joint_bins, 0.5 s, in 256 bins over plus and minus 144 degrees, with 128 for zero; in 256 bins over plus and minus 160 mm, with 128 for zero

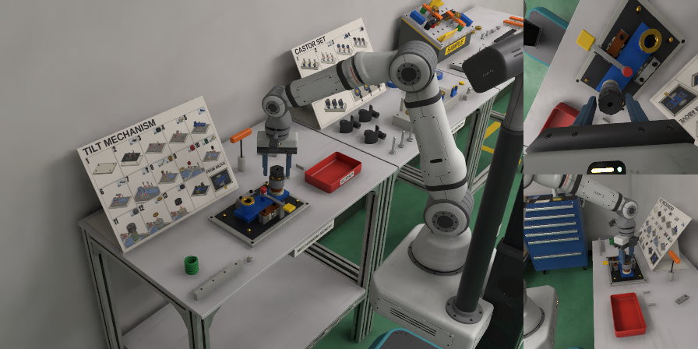R joints -15 16 106 0 58 69, 525 126 113, 0 0 -100, 81 59 0, 52. Torso joints 404. Camera -320 1263 1081, 51 -64 -57, -78 -62 0

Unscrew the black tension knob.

128 128 128 128 128 178 68 128
